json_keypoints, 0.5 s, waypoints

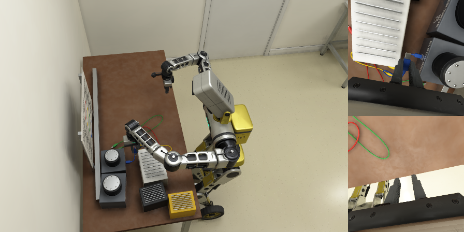R 286 -393 190, -1 0 -100, 2 -100 0, 27. L 529 26 168, -1 14 -99, 100 5 0, 14. Base. Camera 508 894 1704, -13 -57 -81, -99 16 5
{"right": {"points": [286.6, -393.3, 310.5, 285.5, -369.7, 190.5, 286.4, -416.7, 190.4]}, "left": {"points": [530.3, 9.0, 287.2, 546.0, 26.9, 168.4, 511.9, 25.4, 168.5]}, "base": [0.0, 0.0, 0.000]}

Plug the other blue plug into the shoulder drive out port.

{"left": {"points": [536.7, 137.2, 251.3, 554.0, 146.9, 132.5, 536.3, 157.1, 132.6]}}
